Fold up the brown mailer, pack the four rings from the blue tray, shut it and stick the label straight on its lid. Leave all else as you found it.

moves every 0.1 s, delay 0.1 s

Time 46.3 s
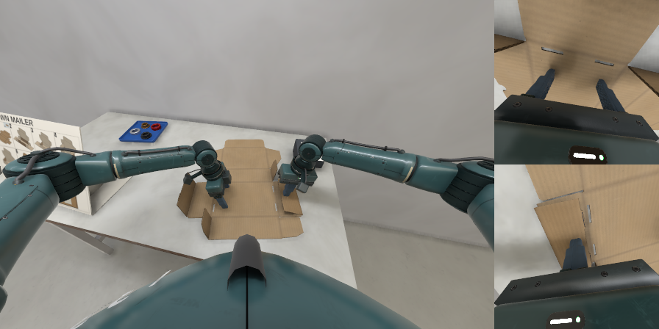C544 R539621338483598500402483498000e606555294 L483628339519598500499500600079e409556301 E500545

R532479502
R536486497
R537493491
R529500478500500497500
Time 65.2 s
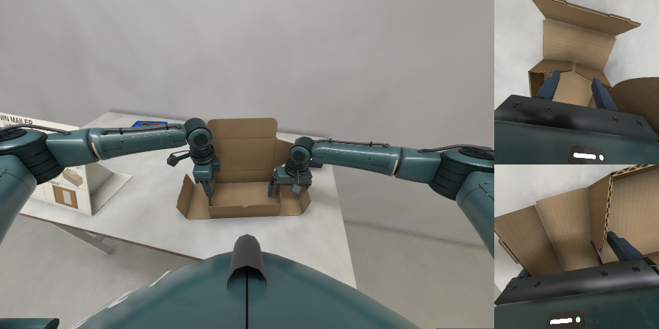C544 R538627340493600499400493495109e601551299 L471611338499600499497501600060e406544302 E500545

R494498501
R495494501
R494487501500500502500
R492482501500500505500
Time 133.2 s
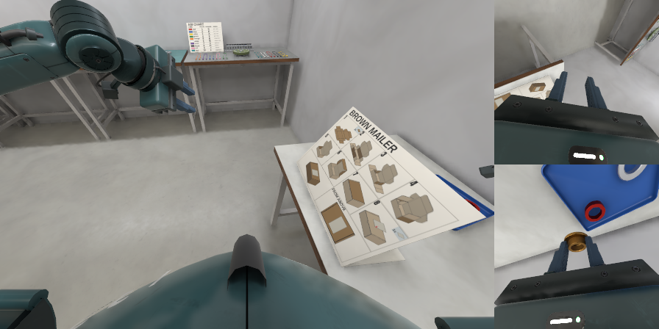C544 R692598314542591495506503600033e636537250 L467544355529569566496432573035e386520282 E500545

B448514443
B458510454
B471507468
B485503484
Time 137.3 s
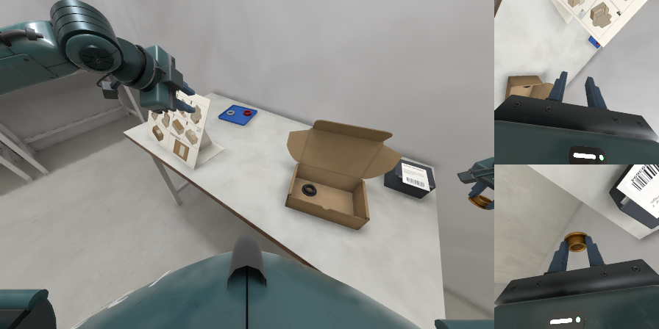C544 R670600316538593502482505598033e637536242 L467544355529569566496432573035e386520282 E500545

R431495511497477506500
R430494511497478506500
R431494512497478506500
R433498514497478506500
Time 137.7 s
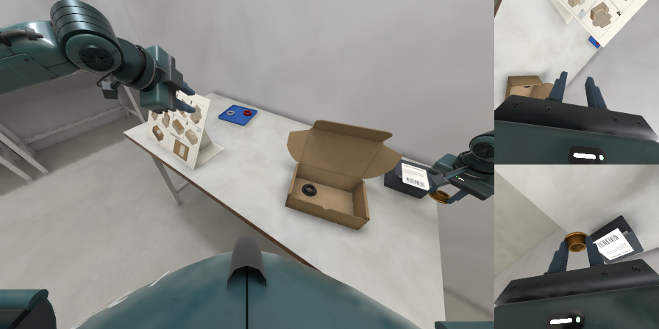C544 R642599320529595509451507587033e637536242 L467544355529569566496432573035e386520282 E500545

R434502518497477505500
R434507520497477505500e494502535
R434509521497478505500e491501539
R435510522498478506500
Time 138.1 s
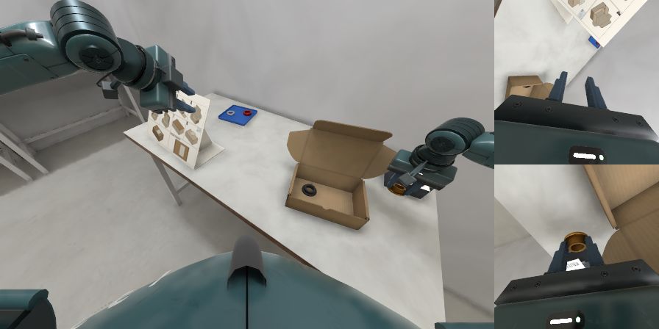C544 R611600328517598513423505563033e634537256 L467544355529569566496432573035e385520282 E500545

R438513521498479505500
R450521517498483504500
R463531513498488503500
R480540507499493502500
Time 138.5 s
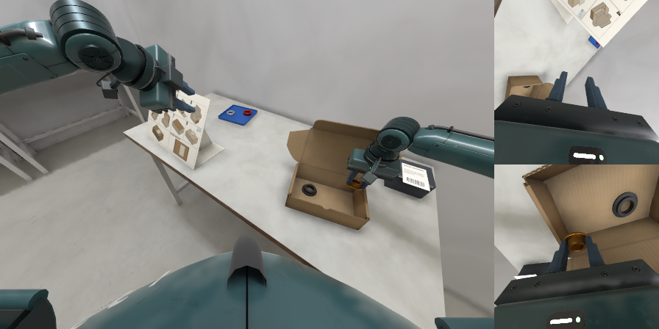C544 R590605336508599513409502542033e629540269 L467543355529569566496432573035e386520282 E500545

R493544503
R500538500
R501528499e497507503
R501516499
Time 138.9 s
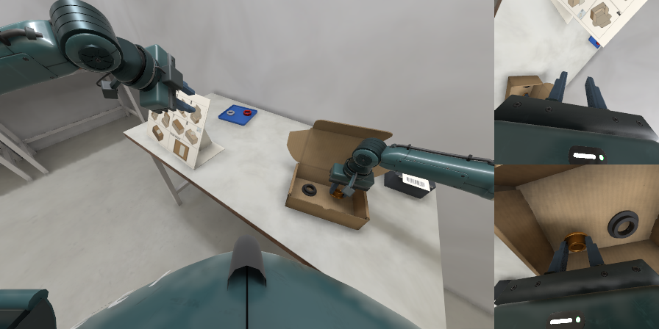C544 R584622337506599512407501536033e626546274 L467543355529569566496432573035e385520282 E500545

R501510500500500500515
R501507500500500501512
hold
hold
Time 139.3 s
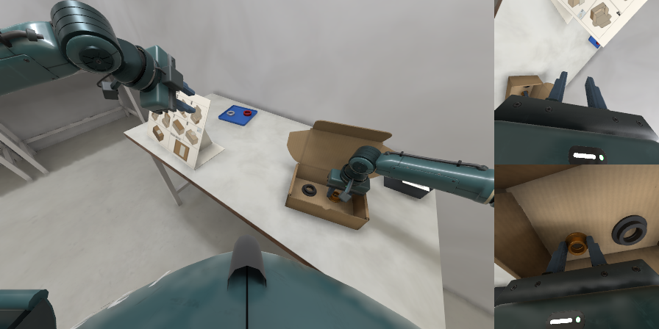C544 R585627338505599513407500536042e625547275 L467544355530569566496432573035e386520283 E500545

hold
hold
R501500499
R501496499500500500510
R500487499
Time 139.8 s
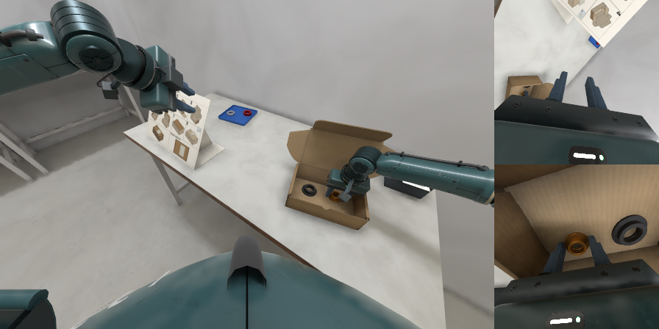C544 R585626337505599513407500536049e626547274 L467544355529569566496432573035e386520282 E500545

R500475500500500500511
R501462500
R504454499
R514456495501500499500
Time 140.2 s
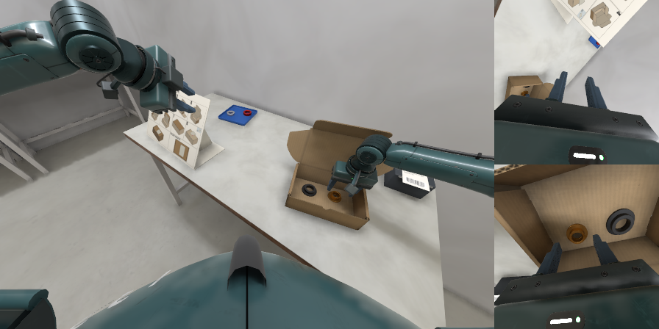C544 R585615337505599513407500536060e627544273 L467544355529569566496432573035e386520282 E500545

R527465489501500499508
R543478483502500499500
R555487479503500499508
R562492480504500498500
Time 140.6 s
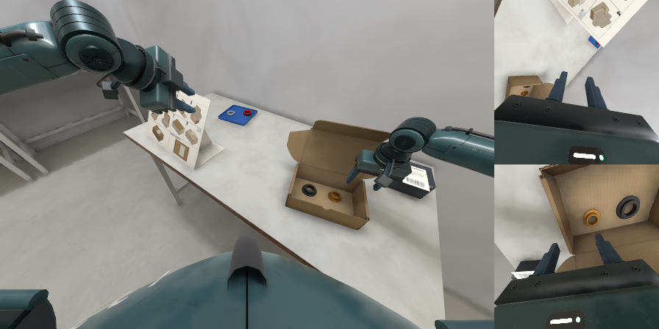C544 R598602332507599516407500536072e632539262 L467544355530569566496432573035e386520282 E500545

R563491484504499498500
R564489491503499498500
R564486498503500499500
R559484511504500499500
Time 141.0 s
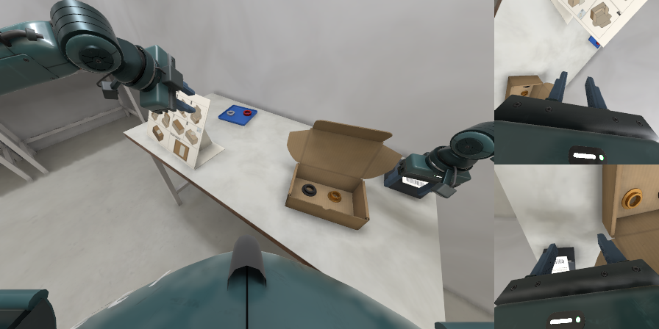C544 R625598326509597521406501535076e637536243 L467544355530569566496432573035e386520283 E500545

R552483522504500498505
R542482538504500498500
R535482549504500498497e493500541 Le500501500
R528483551504500498500
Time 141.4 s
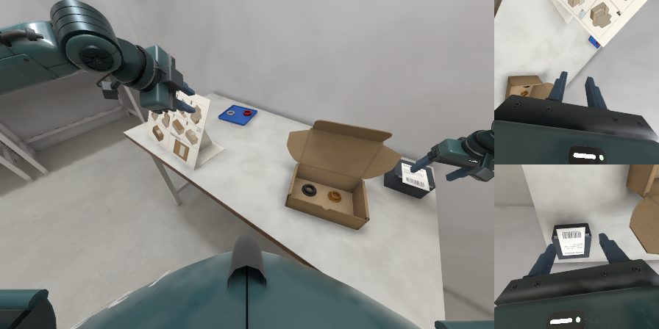C544 R645591337510596527406500535080e637536245 L467544355529569566496432573035e385520283 E500545

R524484546504500497500
R516490531
R508494518
R503498508
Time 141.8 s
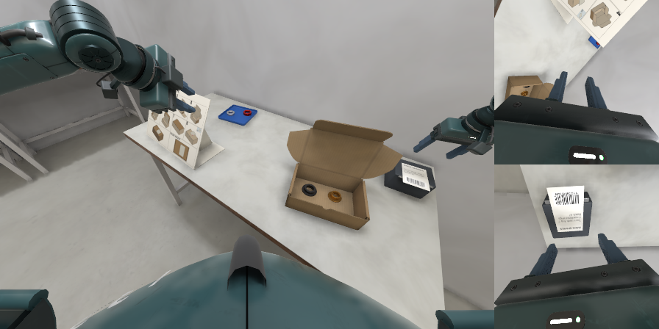C544 R654585353512595530406500535078e632535262 L467543355529569566496432573035e386520282 E500545

R500499503
hold
hold
hold
hold
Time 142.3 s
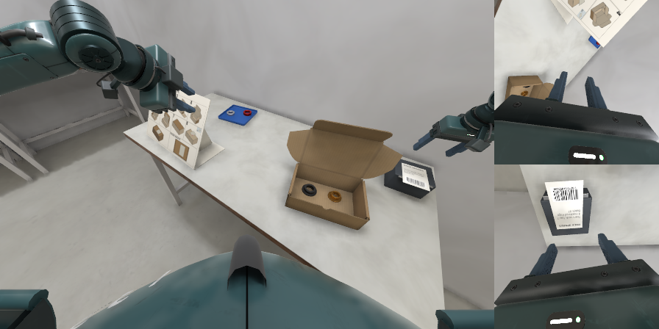C544 R654585354512594530406501535078e632535264 L467543355529569566496432573035e386520283 E500545

R500500501
R500500502
hold
hold
R500500500
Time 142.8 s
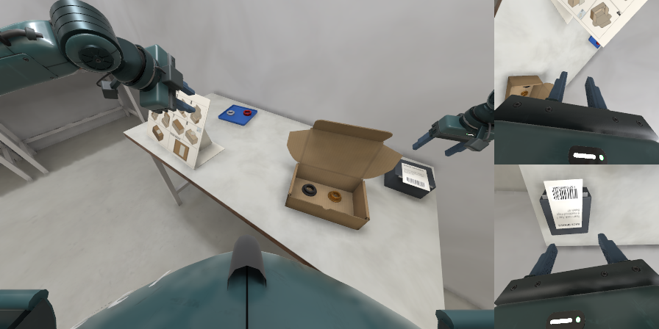C544 R654585355512594530406501535078e631535265 L467543355529569566496432573035e386520283 E500545

hold
B502502503
B508506513
B517512527
B526519541
B533526553
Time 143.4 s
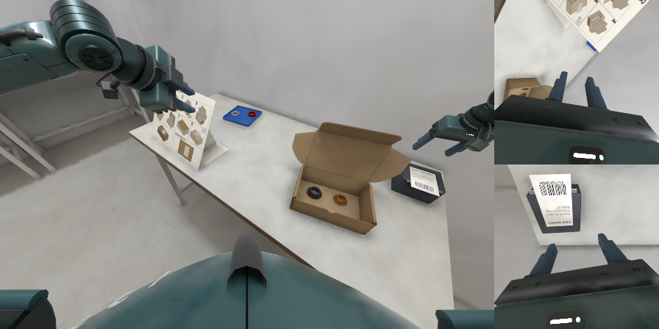C544 R654585355512594531406500535078e631535265 L466543355529569566496432573035e385520283 E500545

B538531563
B542535570
B545537575
B547539578
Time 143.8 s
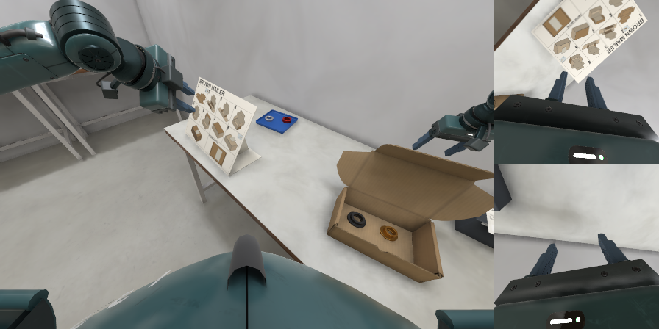C544 R654585355512595530406501535078e628535271 L466543355529569566496432573035e382520282 E500545

B546538577
B543536573
B539532566
R501500499501500500500 B534528557
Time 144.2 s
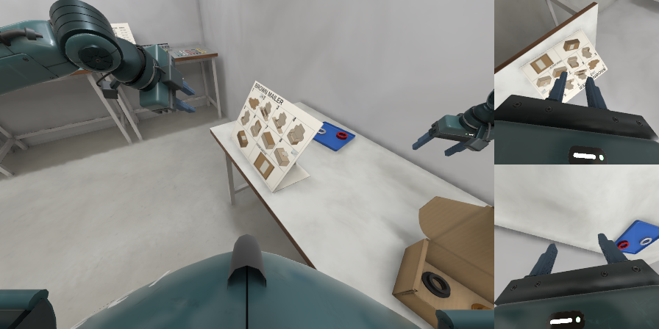C544 R654585355512595530406501535078e631535264 L467544355530569566496432573035e386520282 E500545

R501500499 B528522546
B520515533
B511508519
hold
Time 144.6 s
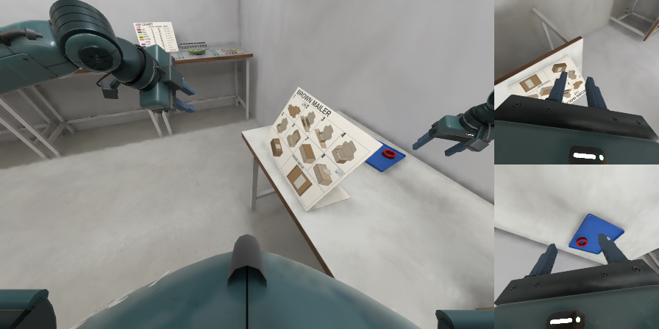C544 R654585355512594531406501535078e631535265 L467544355530569566496432573035e385520282 E500545

hold
hold
hold
hold
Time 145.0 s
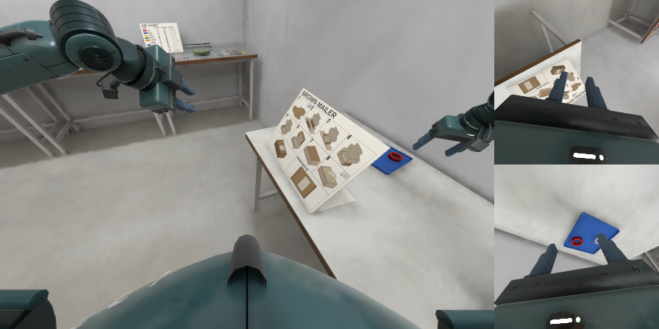C544 R654585355512594531406501535078e631535264 L467543355530569566496432573035e385520283 E500545

hold
hold
B503499504
B515497517
B531494535
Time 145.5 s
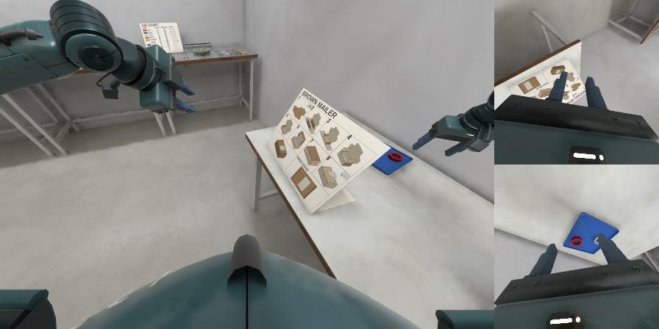C544 R654585355512594531406501535078e631535264 L467543355529569566496432573035e386520283 E500545

B544492549
B549491554
B544491549
B530493534
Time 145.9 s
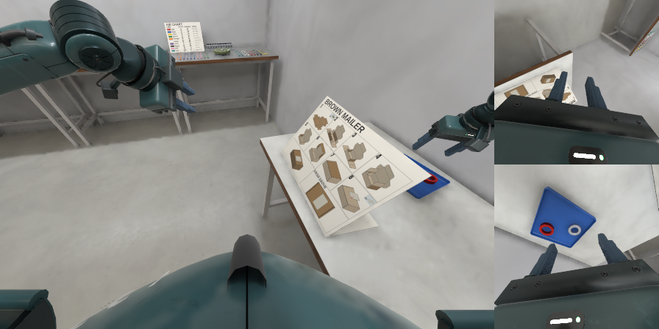C544 R654585355512594531406501535078e631535264 L467544355529569566496432573035e385520282 E500545

B512497515
hold
hold
hold
